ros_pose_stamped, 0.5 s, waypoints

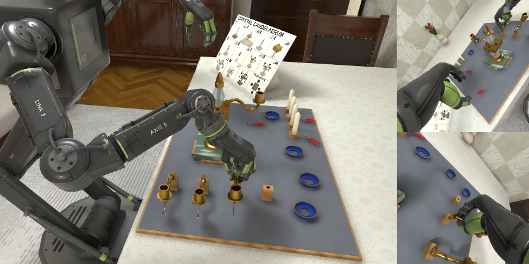R 565 -251 94, 0 -10 -99, 100 0 0, 3, tips 16 38 124, 25 56 125, 10 55 125, -10 42 56, -22 42 51. L 402 198 298, 0 0 -100, -91 42 0, 47, tips 15 -16 124, 24 -77 126, 6 -78 125, -10 -40 66, -21 -39 60. Base. Camera 549 -860 616, -11 83 -54, 99 14 1
right_pose: {position: {x: 0.5653, y: -0.2513, z: 0.0945}, orientation: {x: 0.705, y: 0.708, z: -0.037, w: 0.035}}
right_gripper: {position: 0.0028}
right_thumb: {thumb_x: 0.0164, thumb_y: 0.0379, thumb_z: 0.1241}
right_index: {index_x: 0.0255, index_y: 0.0562, index_z: 0.1255}
right_middle: {middle_x: 0.0097, middle_y: 0.0552, middle_z: 0.1255}
right_ring: {ring_x: -0.0101, ring_y: 0.0424, ring_z: 0.0562}
right_little: {little_x: -0.0216, little_y: 0.0418, little_z: 0.0511}
left_pose: {position: {x: 0.4023, y: 0.1982, z: 0.2978}, orientation: {x: -0.539, y: 0.842, z: 0.000, w: 0.001}}
left_gripper: {position: 0.0467}
left_thumb: {thumb_x: 0.0149, thumb_y: -0.0157, thumb_z: 0.1244}
left_index: {index_x: 0.0236, index_y: -0.0772, index_z: 0.1256}
left_middle: {middle_x: 0.0060, middle_y: -0.0776, middle_z: 0.1250}
left_ring: {ring_x: -0.0100, ring_y: -0.0399, ring_z: 0.0660}
left_little: {little_x: -0.0210, little_y: -0.0387, little_z: 0.0597}
base: {forward: 0.0000, left: 0.0000, turn_left: 0.000}

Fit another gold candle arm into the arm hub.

right_pose: {position: {x: 0.5653, y: -0.2509, z: 0.1099}, orientation: {x: 0.705, y: 0.708, z: -0.037, w: 0.035}}
right_gripper: {position: 0.0000}
right_thumb: {thumb_x: 0.0203, thumb_y: 0.0669, thumb_z: 0.1101}
right_index: {index_x: 0.0209, index_y: 0.0408, index_z: 0.1190}
right_middle: {middle_x: 0.0047, middle_y: 0.0393, middle_z: 0.1165}
right_ring: {ring_x: -0.0105, ring_y: 0.0420, ring_z: 0.0567}
right_little: {little_x: -0.0210, little_y: 0.0410, little_z: 0.0518}
left_pose: {position: {x: 0.4021, y: 0.1985, z: 0.2978}, orientation: {x: -0.539, y: 0.842, z: 0.000, w: 0.001}}
left_gripper: {position: 0.0470}
left_thumb: {thumb_x: 0.0148, thumb_y: -0.0153, thumb_z: 0.1243}
left_index: {index_x: 0.0238, index_y: -0.0777, index_z: 0.1253}
left_middle: {middle_x: 0.0054, middle_y: -0.0775, middle_z: 0.1249}
left_ring: {ring_x: -0.0100, ring_y: -0.0399, ring_z: 0.0659}
left_little: {little_x: -0.0208, little_y: -0.0386, little_z: 0.0597}
